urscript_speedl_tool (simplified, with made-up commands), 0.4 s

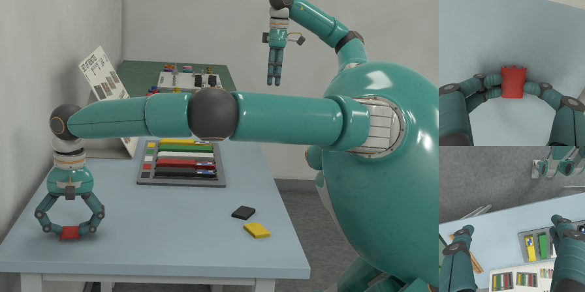R 188 307 1780, 0 100 0, -12 0 -99, 126, tips 0 -75 146, 12 74 147, -12 74 147. L -272 532 1084, 0 100 0, -98 0 -19, 31, tips 0 26 130, 12 -22 130, -12 -22 131. Base. Camera 537, 2 29 96, 100 -6 0

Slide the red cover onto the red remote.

right: speedl(in_tool([0.000, 0.000, 0.000, 0.00, 0.00, 0.00]), a=5)
right: rq_move(0)
right: set_thumb([0.000, 0.000, 0.000])
right: set_index([0.000, 0.000, 0.000])
right: set_middle([0.000, 0.000, 0.000])
left: speedl(in_tool([-0.013, -0.010, -0.105, -0.03, -0.01, 0.14]), a=5)
left: rq_move(221)
left: set_thumb([0.000, -0.003, -0.002])
left: set_index([0.000, 0.000, 0.000])
left: set_middle([0.000, 0.000, 0.000])
set_base([0.000, 0.000, 0.000])
